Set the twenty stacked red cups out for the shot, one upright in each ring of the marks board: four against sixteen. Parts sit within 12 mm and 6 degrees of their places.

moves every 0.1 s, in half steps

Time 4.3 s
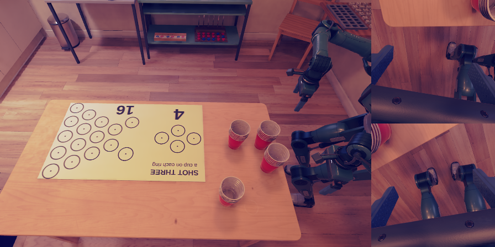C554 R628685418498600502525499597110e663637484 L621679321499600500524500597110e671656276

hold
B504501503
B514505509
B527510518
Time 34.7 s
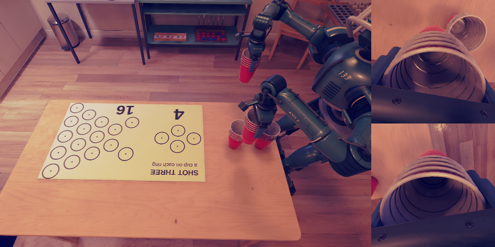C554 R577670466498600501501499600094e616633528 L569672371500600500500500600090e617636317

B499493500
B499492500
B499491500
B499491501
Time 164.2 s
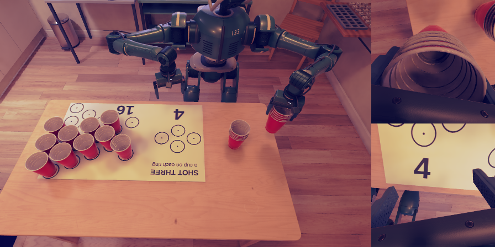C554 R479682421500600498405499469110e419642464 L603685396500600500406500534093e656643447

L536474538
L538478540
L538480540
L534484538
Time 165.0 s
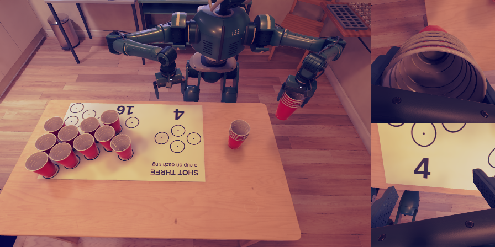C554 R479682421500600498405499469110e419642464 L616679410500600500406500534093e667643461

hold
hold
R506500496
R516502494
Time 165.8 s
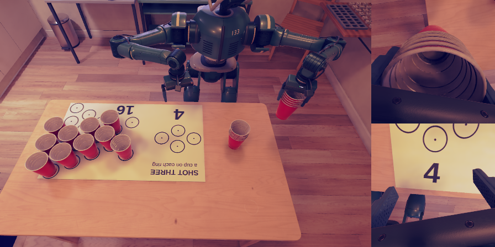C554 R491683416500600498405499469110e425641456 L616679410500600500406500534093e667643461

R580510472500498500500
R584510468
R588508466e572490442
R590508466
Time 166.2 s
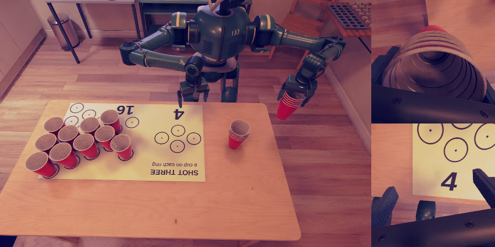C554 R509685409500600498405499469110e439640442 L616679410500600500406500534093e667643461

R590506466
R590510468498498500500
R590510470
R590510472
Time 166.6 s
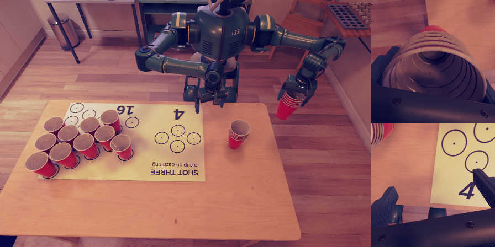C554 R528687402499600498405499468110e456640432 L616679410500600500406500534093e667643461

R588510468500498498500
R586510464
R574508466
R562506472
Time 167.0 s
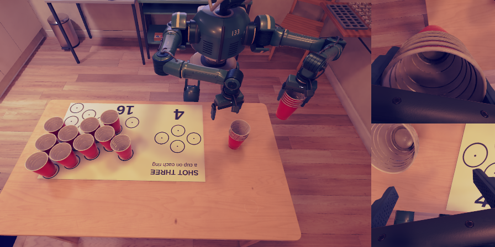C554 R544689395500600499406499467110e475641427 L616679410500600500406500534093e667643461

R552506478
R548508482
R548510482
R548512482
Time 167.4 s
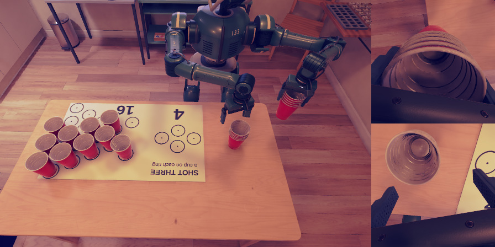C554 R555691391500600498406500467110e487641427 L616679410500600500406500534093e667643461

R546516482
R540522484498498500500
R530532488
R520540492
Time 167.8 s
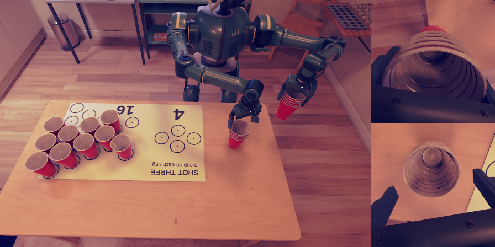C554 R563696388500600498406499466110e497644427 L616679410500600500406500534093e667643461

R510546496
R502550500
R500552502
R500552502
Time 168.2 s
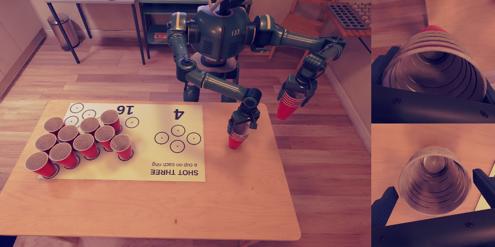C554 R563706388500600498406499466110e499649427 L616679410500600500406500534093e667643461

R500548502
R500544502
R498532500
R498522498
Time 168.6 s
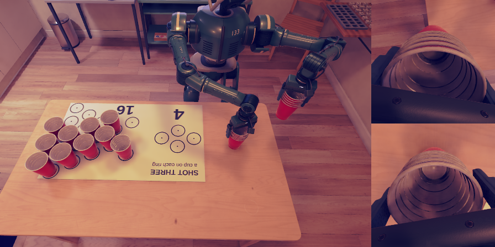C554 R563715388500600498406499466110e499654427 L616679410500600500406500534093e667643461

hold
R500502500
hold
hold
R500500500500500500497
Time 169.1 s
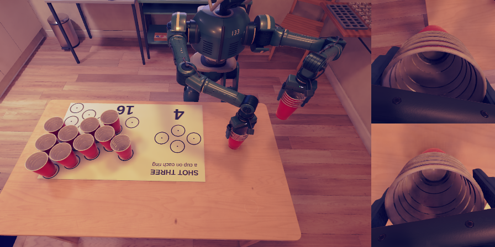C554 R563716388500600497406499466110e499655427 L616679410500600500406500534093e667643461

hold
hold
R500500500500500500497
hold
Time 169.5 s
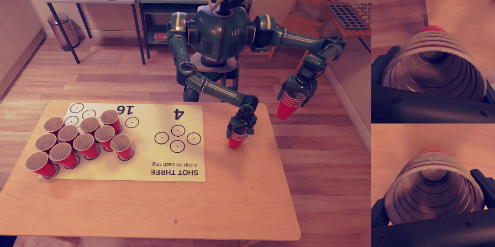C554 R563716388500600497406499466104e499655427 L616679410500600500406500534093e667643461

R500500500500500500497
hold
R500500500500500500497
hold
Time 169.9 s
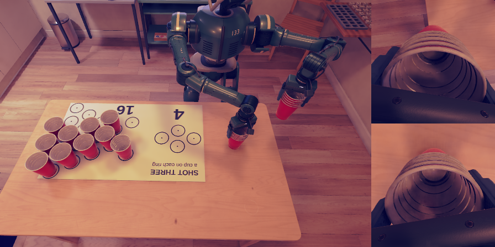C554 R563716388500600497406499466098e499655427 L616679410500600500406500534093e667643461

R500500500500500500497
hold
R500500500500500500497
hold
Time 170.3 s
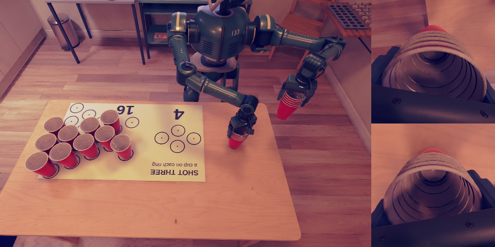C554 R563716388500600497406499466094e499655427 L616679410500600500406500534093e667643461

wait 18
R500496500
R498490500
R500486500
R500484500
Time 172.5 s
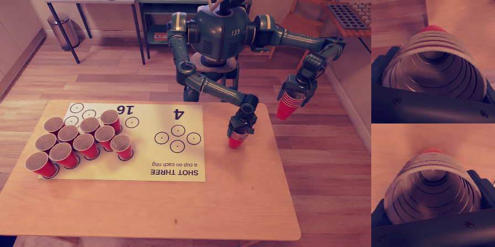C554 R563714388500600497406499466094e498654427 L616679410500600500406500534093e667643461

R500478500
R498472498
R498462500
R498452500
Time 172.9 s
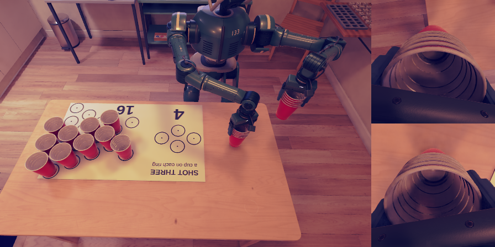C554 R563709388500600497406499466094e498651427 L616679410500600500406500534093e667643461

R498446500
R494444500
R492444502502502500500
R488444506
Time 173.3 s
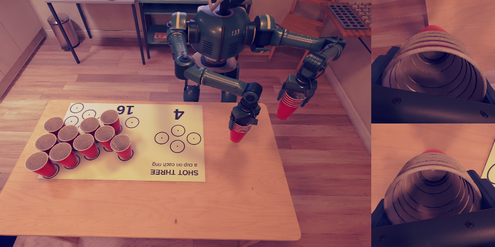C554 R562698388500600497406499466094e497645427 L616679410500600500406500534093e667643461

R482450508500502500500
R474454510500504500500
R466462512500506500500
R462468512
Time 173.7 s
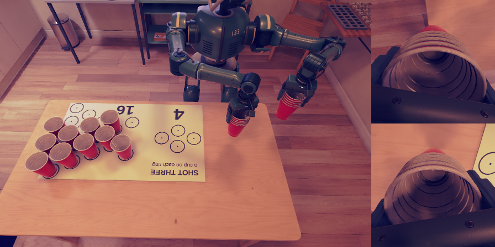C554 R556687390500600498405499469094e491640427 L616679410500600500406500534093e667643461

R460476512500504500500
R460480514500506500500
R456486516500508500500
R452490518502508500500
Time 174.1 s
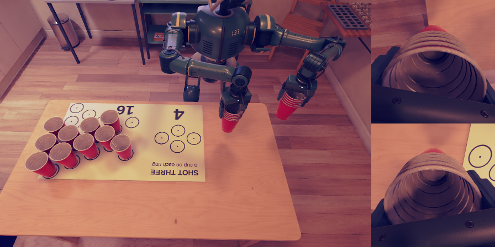C554 R548683393500600497404499473094e480638427 L616679410500600500406500534093e667643461

R446494518502508500500
R440494520500508500500e438492510
R436494522500508502500e434492514 Le500492502
R436494522502508502500e436494516
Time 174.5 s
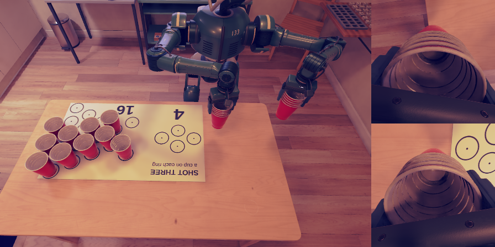C554 R535682398500600497402499479094e467637429 L616679410500600500406500534093e667643461

R436492522502508500500
R432490522500510500500
R430490524500510500500
R428492524500510500500
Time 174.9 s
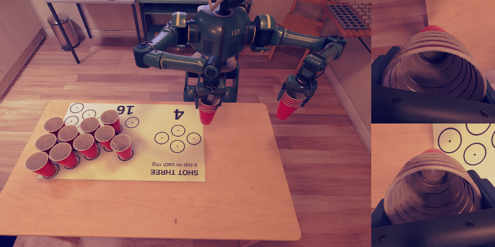C554 R521680403500600497401500486094e453636434 L616679410500600500406500534093e667642461

R426492524502508500500
R428490522502508500500
R428490522500510502500
R430490524500510502500
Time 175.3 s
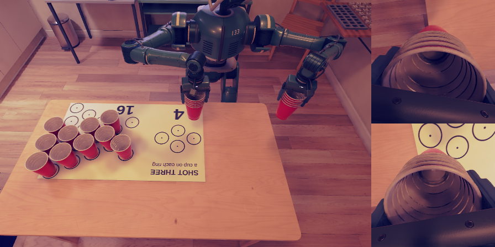C554 R506678408500600498400500493094e440637442 L616679410500600500406500534093e667642461

R432490524502508500500
R438492520502508500500
R448494516500508500500
R460496514500506502500
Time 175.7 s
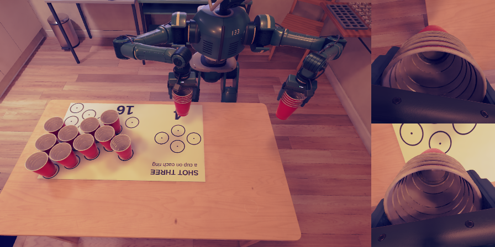C554 R493676412500600498400500499094e430638451 L616679410500600500406500534093e667642461

R472496510500504502500
R484498506e488494514
R492500504
hold
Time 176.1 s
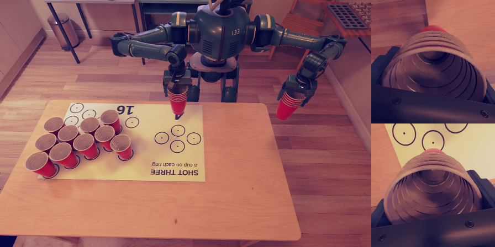C554 R488676414499600498400499500094e427637454 L616679410500600500406500534093e667642461

R500500500
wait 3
B500499500
B500498500
B500497500
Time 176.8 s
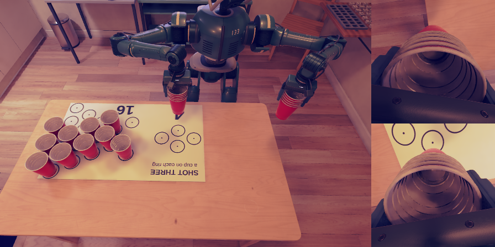C554 R488676414499600498400499500094e426638454 L616679410500600500406500534093e667642461

B500497500
B500496500
B499495500
B499494500
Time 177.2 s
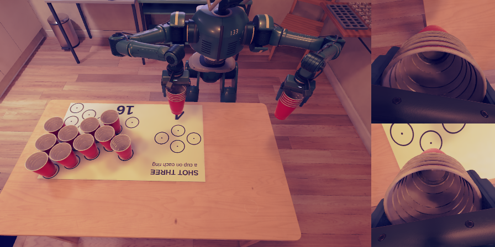C554 R486676414499600498400499500094e425638454 L614679410500600500406500534093e665642461

B499494501
B500494501
B500493500
B500492500
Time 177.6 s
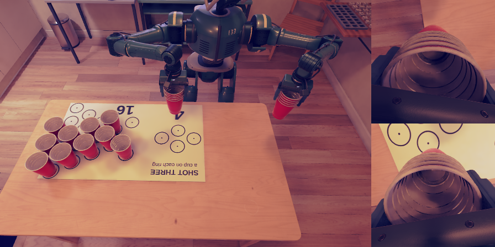C554 R484676414499600498400499500094e422638454 L612679411500600500406500534093e662642462

B499491500
B499491501
B499491500
B499491500
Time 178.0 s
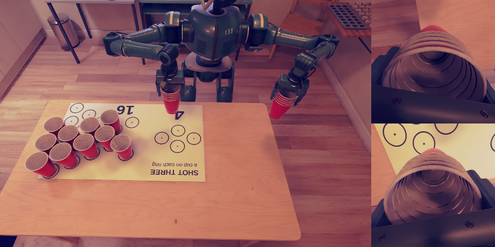C554 R480676415499600498400499500094e419638455 L608679411500600500406500534093e659642463

B499490500
B499489501
B500489501
B500489501
